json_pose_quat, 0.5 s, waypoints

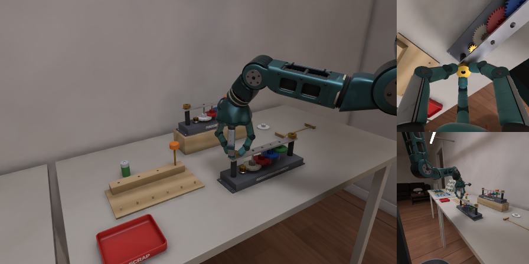R 395 179 907, 0 0 -100, -95 -31 1, 20, tips 0 -19 150, 18 10 151, -13 8 151. Base. Camera -151 546 1257, 83 -39 -40, -44 -90 -3
{"arm": {"position": [0.395, 0.179, 0.907], "rotation": [0.003, 0.810, -0.586, -0.001], "gripper": 0.020, "thumb": [0.000, -0.019, 0.150], "index": [0.018, 0.010, 0.151], "middle": [-0.013, 0.008, 0.151]}, "base": [0.000, 0.000, 0.000]}

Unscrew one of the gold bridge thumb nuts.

{"arm": {"position": [0.397, 0.178, 0.909], "rotation": [0.001, 0.810, -0.586, 0.001], "gripper": 0.026, "thumb": [0.000, -0.022, 0.150], "index": [0.019, 0.011, 0.152], "middle": [-0.016, 0.009, 0.151]}}
